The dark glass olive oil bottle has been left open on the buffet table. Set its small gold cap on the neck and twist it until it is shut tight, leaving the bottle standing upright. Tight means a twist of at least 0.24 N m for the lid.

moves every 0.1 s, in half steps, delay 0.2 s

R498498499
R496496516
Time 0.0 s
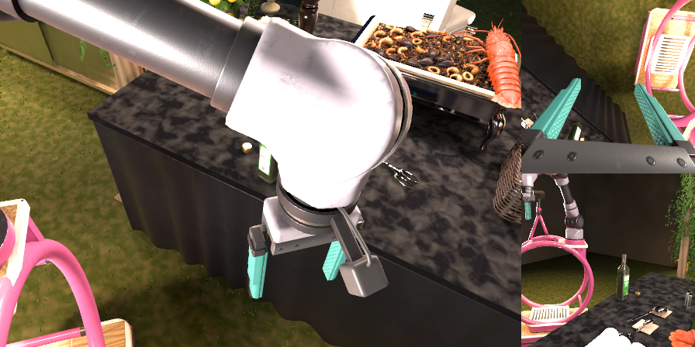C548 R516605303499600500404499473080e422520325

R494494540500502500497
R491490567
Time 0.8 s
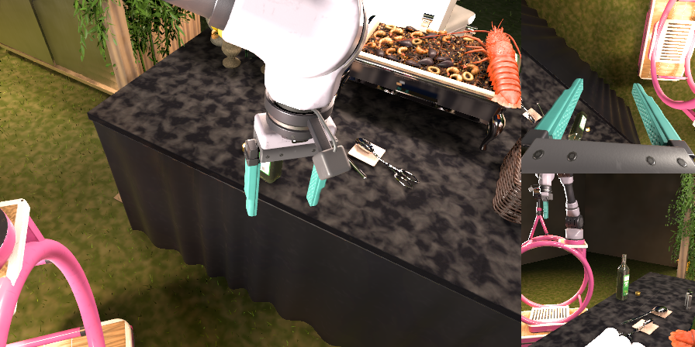C548 R514602336499600499402499478073e417515338

R487490629500506500497e499498532
R485494629500506500500
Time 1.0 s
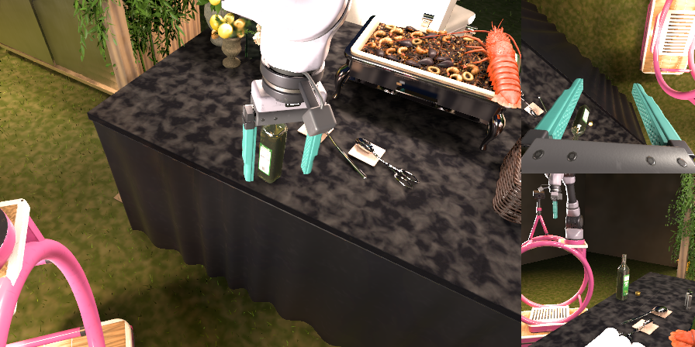C548 R513601350499600500402499480073e417515342

R485494622501508498500
R487496625501508498500
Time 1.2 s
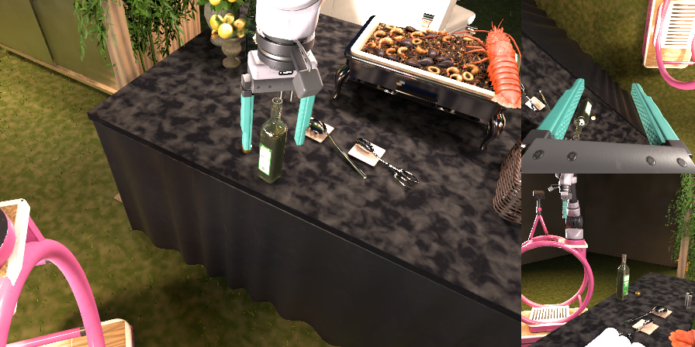C548 R512601361499600499402499482070e417515344

R488500627502508501497
R488504632502508501500
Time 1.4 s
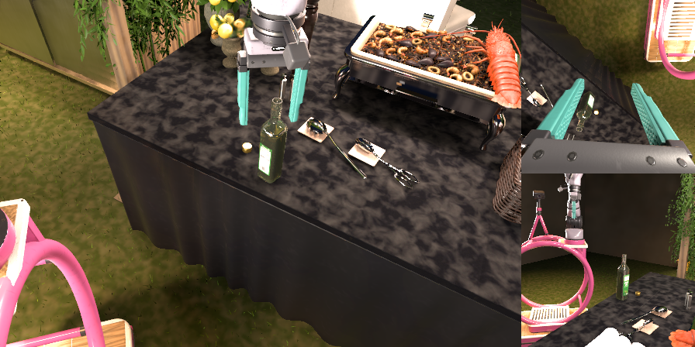C548 R510600378500600499401500486070e417515350

R488504632500508500500
R487504629500508500500e530522547
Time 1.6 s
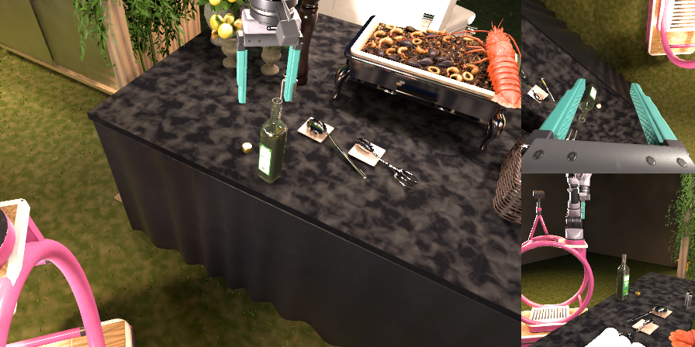C548 R509601388499600500401499488067e419516352

R486508627502508501497
R485512624503508499507
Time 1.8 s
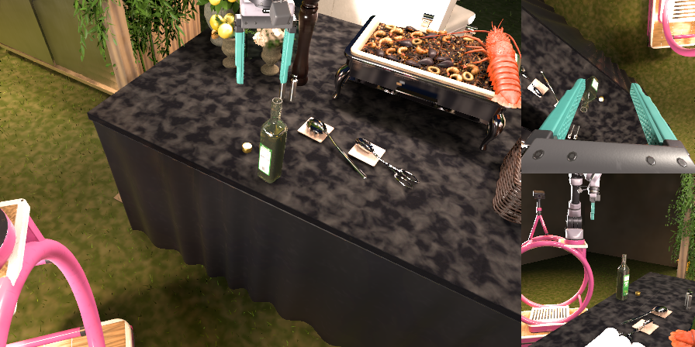C548 R508601403499600499400499491067e421518358

R483518628501508498500
R485526629500508500500
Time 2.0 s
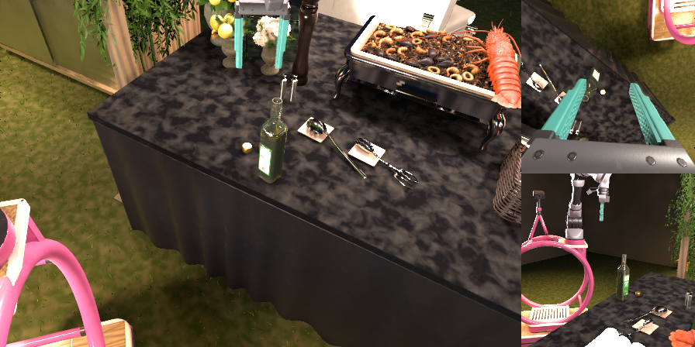C548 R507603416499600500400499494064e425520363

R489534626502508501496
R491544620503510499500
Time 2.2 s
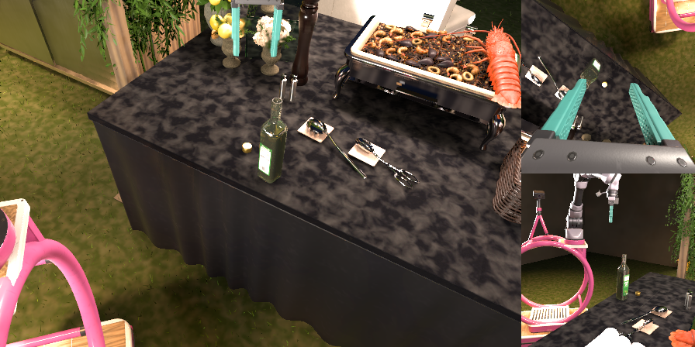C548 R505605430499600499400499497064e427524370

R488556615501508498495e534558572
R490572605500508500505
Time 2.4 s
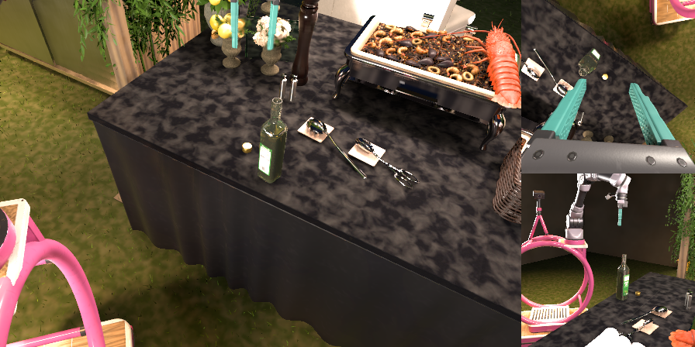C548 R504609444499600500400499500064e431529378

R493586589503508499490
R494600576503508499500
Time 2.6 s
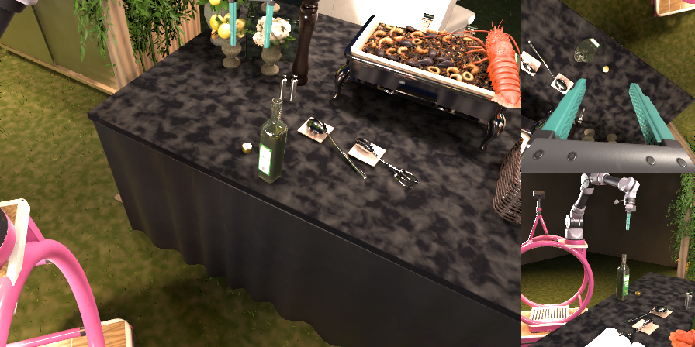C548 R503616456499600499400499503061e434535386

R496608564501508498497
R496616552500506500500
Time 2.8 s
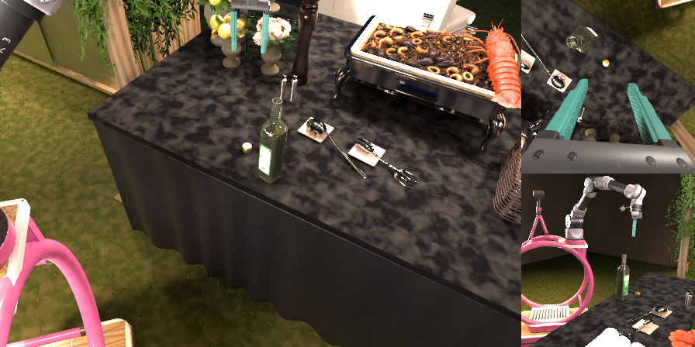C548 R502627466499600500400499506059e437542393

R493620538503506499500
R494624523503506499500
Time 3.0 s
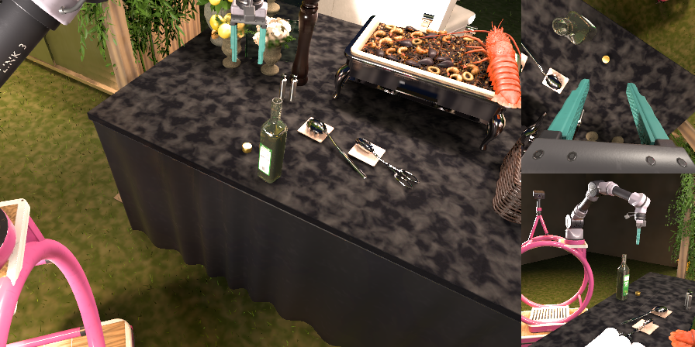C548 R502642474499600499400499510056e441553403

R496626516503506499500
R500626511500506500500e528568523
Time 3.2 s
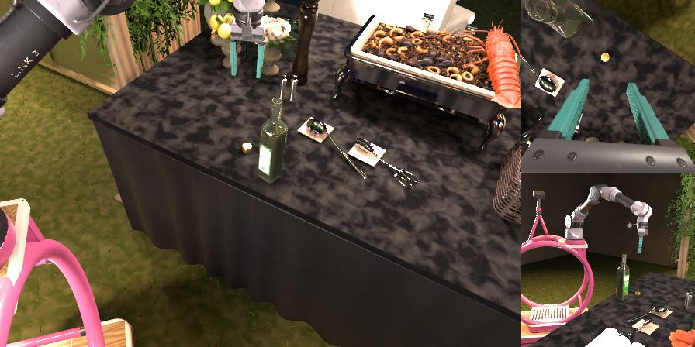C548 R501656477499600500401499512056e443559406

R501622504500506500500
R499620502
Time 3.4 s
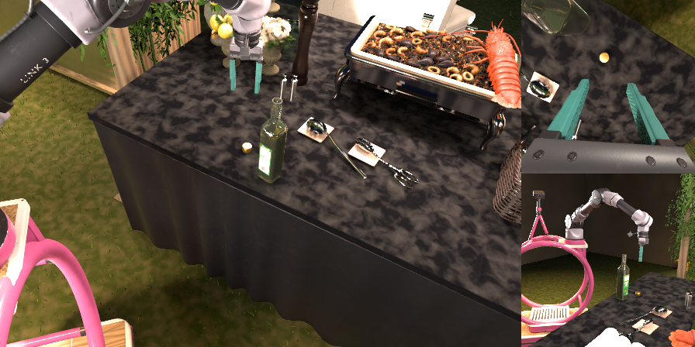C548 R501667478499600500401499514056e444562408

R499620502503502499500
R502610501
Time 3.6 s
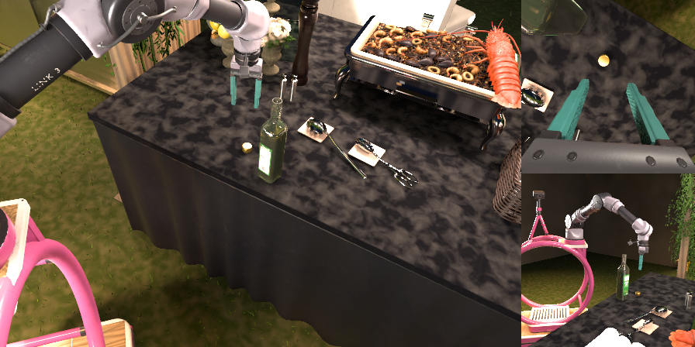C548 R502680479499600499401499516056e447570410

R504592499
R503568499
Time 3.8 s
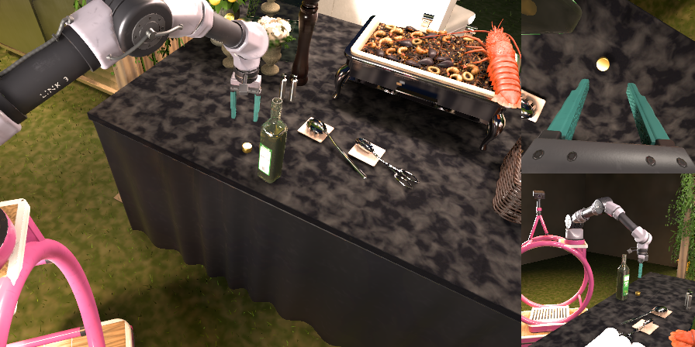C548 R502696479499600500401499516056e450582413

R501550498
R498532499
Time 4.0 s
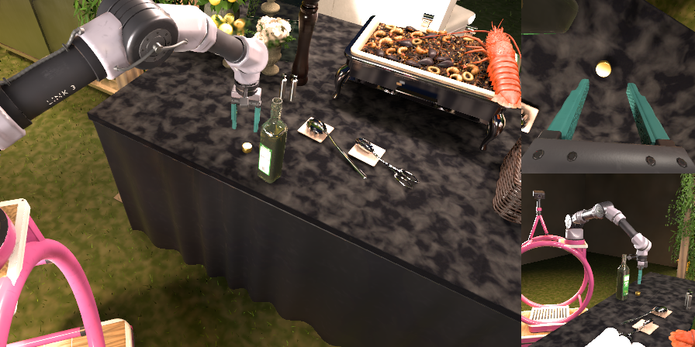C548 R502703479499600500401499516056e451585414

R496522499
R498512499
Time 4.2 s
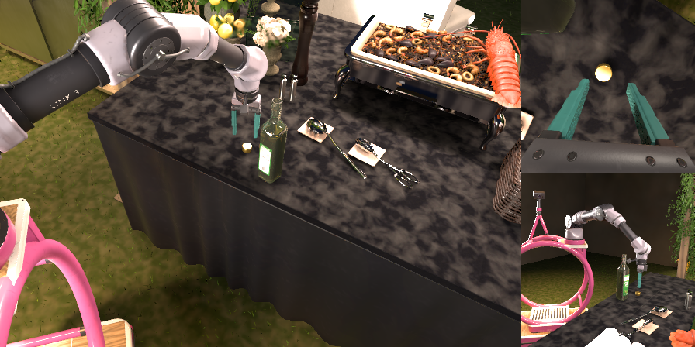C548 R502708479499600500401499516056e451589415

hold
hold
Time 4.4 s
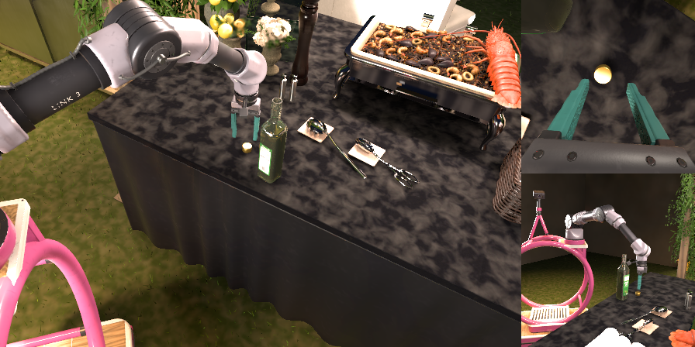C548 R502711479499600500401499516056e452592416

hold
hold
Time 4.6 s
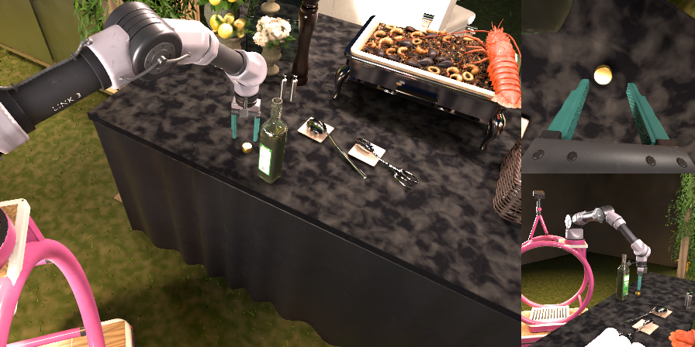C548 R502711479499600500401499516056e452592416

hold
R497496497
R497494497
R497492497
hold
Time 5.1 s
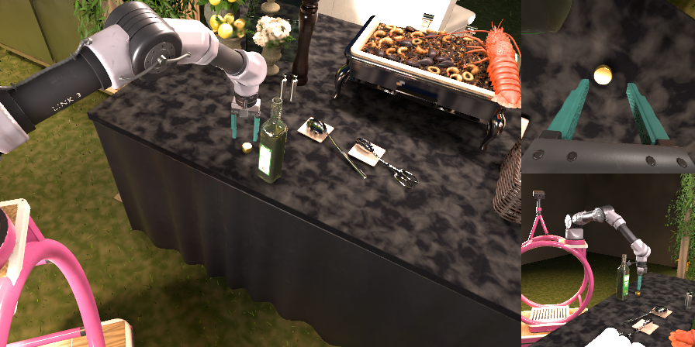C548 R502711479499600500401499516056e452592416

R499496497
hold
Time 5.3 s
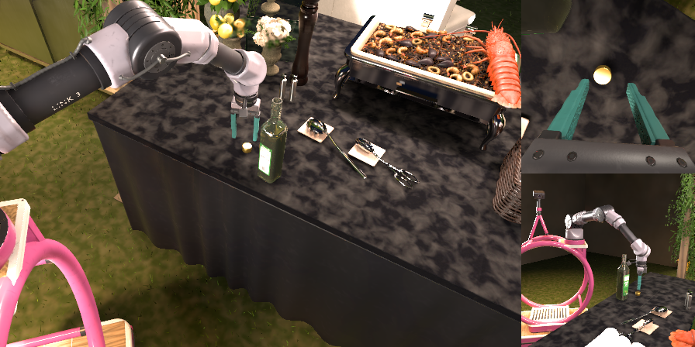C548 R502710479499600500401499516056e452591415

R501498498500500500503
R504506495
R507516492500500500494
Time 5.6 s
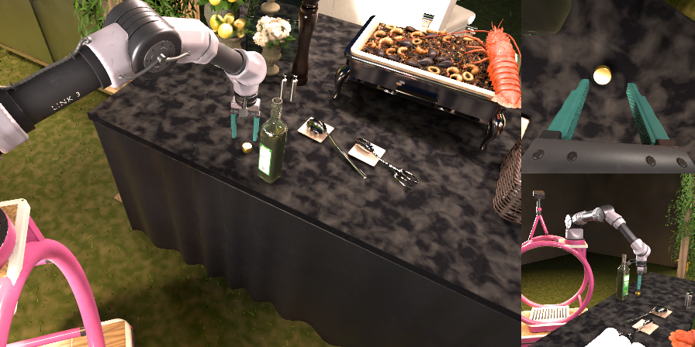C548 R502710479499600500401499516056e452591415

R510530491
R508540495500502500489
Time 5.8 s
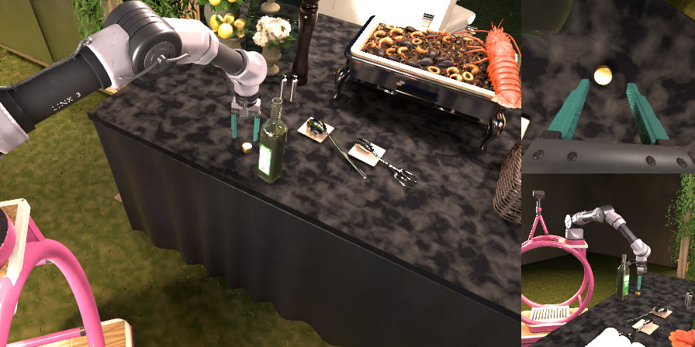C548 R502711479499600500401499516056e452592415

R504538495
R501528496501500498490
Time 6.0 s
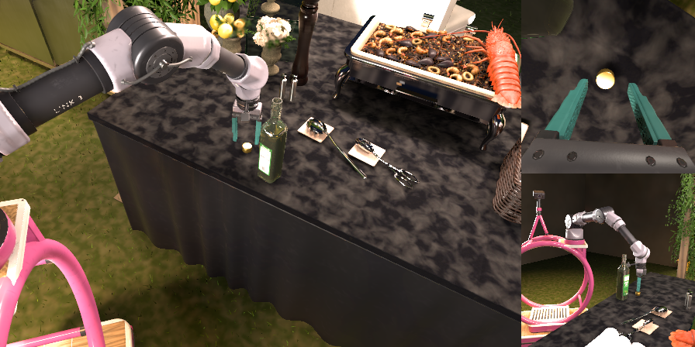C548 R504714478499600500401499516059e453595415

R499516496
R499508497
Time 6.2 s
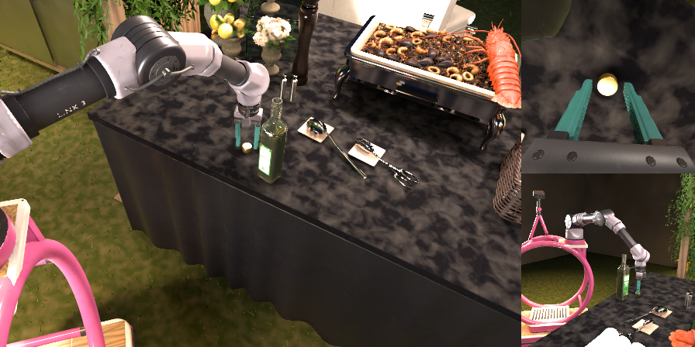C548 R504719478499600500401499517046e453599416

R499502497
hold
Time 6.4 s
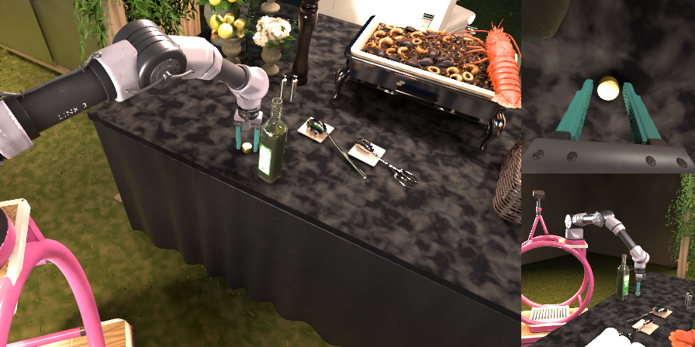C548 R504721478500600500401500517044e453601416

R499496497500500500460
R499496497500500500460
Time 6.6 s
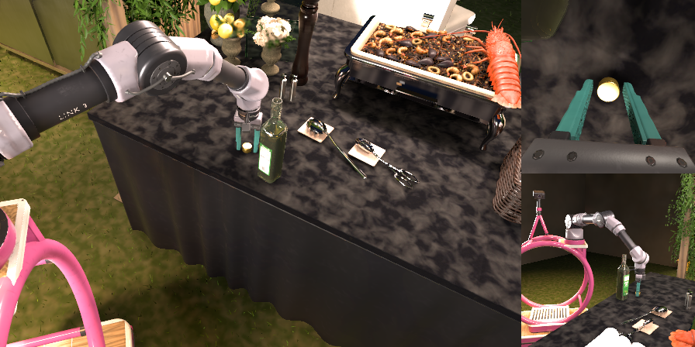C548 R504722477500600500401500517044e453601416

R498496499500500500490
R498498499500500500490
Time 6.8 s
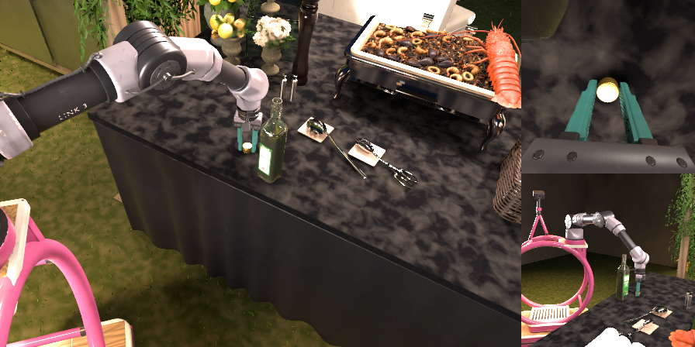C548 R504722477500600500401500517031e453601416

R499498497500500500490
R499496497
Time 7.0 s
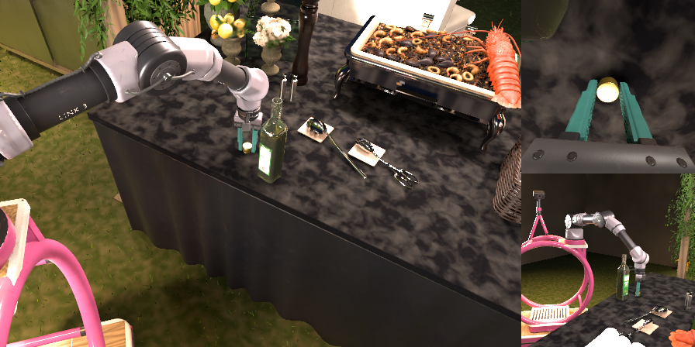C548 R504722477500600500401499517032e453601416

hold
hold
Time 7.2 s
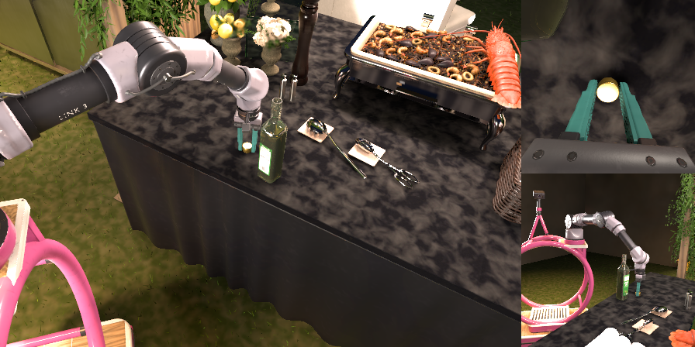C548 R504722477499600500401499517032e453601416

hold
hold
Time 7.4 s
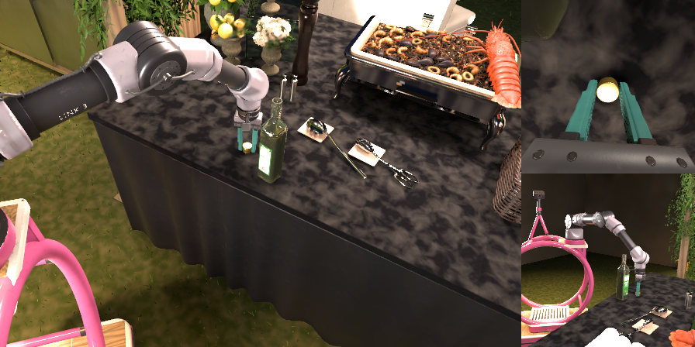C548 R504722478499600500401499517032e453601416

hold
R499476497
R499452497e504470489
R499424497500498500500
R496406499500496500500
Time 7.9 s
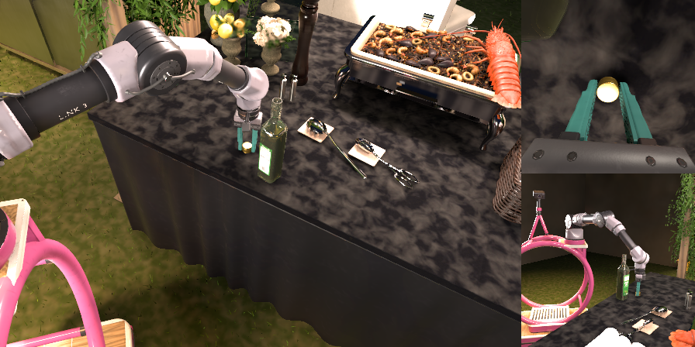C548 R504719477500600500401500517032e453598415

R496392499500494500500
R497388497499494502500
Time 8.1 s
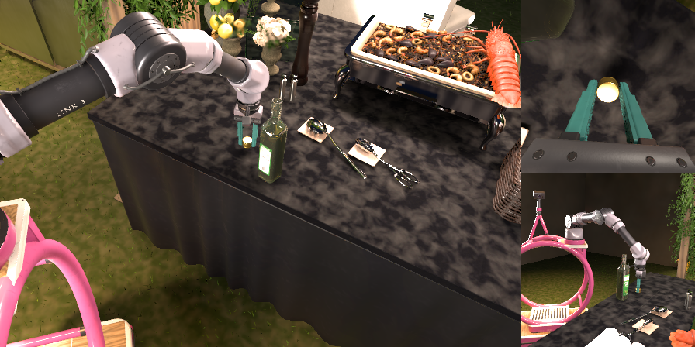C548 R504711478500600500401500516032e453590414

R501386496499494502500
R503388497500494500500
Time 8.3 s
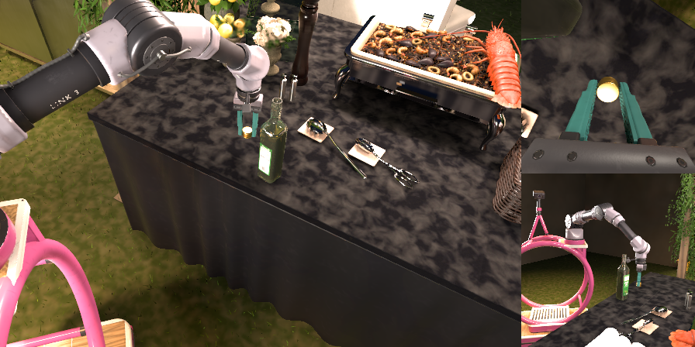C548 R504702478500600500401500514032e452586413

R505392493500492500500
R507394488500492500500
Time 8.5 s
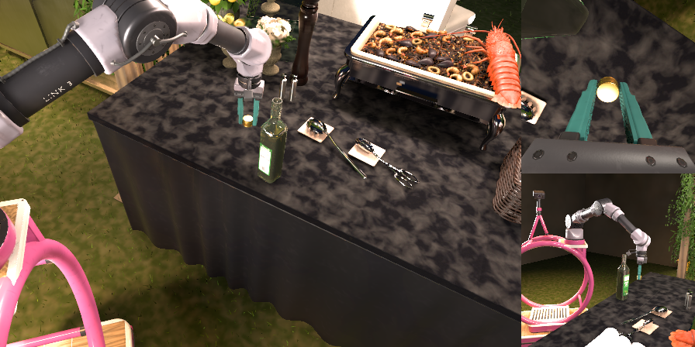C548 R505687477499600500401499512032e450575410

R509394480500494500500
R513392475499494502500
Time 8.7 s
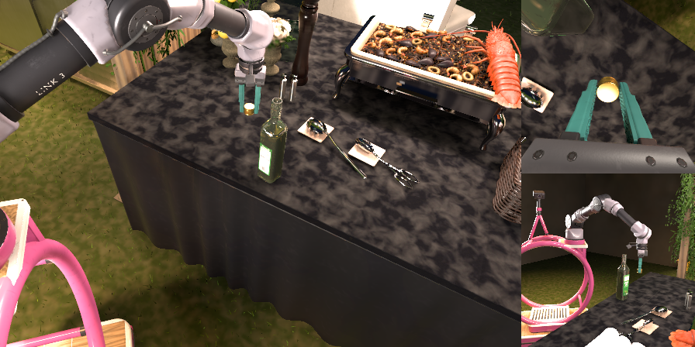C548 R505679477500600500400500509032e449572409

R521398461499492502500
R529406449500492500500e503458456
